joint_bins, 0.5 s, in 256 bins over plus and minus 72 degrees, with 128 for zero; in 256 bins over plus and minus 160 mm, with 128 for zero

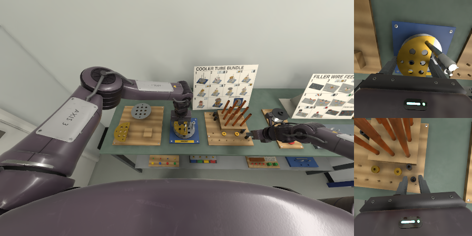R joints 85 89 -122 104 -27 -9 -91, 439 -445 924, 43 7 -90, 16 -99 0, 29. L joints 87 -1 -118 67 -63 7 -20, 502 -25 926, 0 0 -100, -2 -100 0, 83. Torso joints 863. Base. Head 0 56. Camera 128 -4 1561, 55 0 -83, 0 -100 0

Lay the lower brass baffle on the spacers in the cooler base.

128 128 128 128 128 128 128 67 126 127 127 125 129 128 127 226 128 128 128 128 128 128
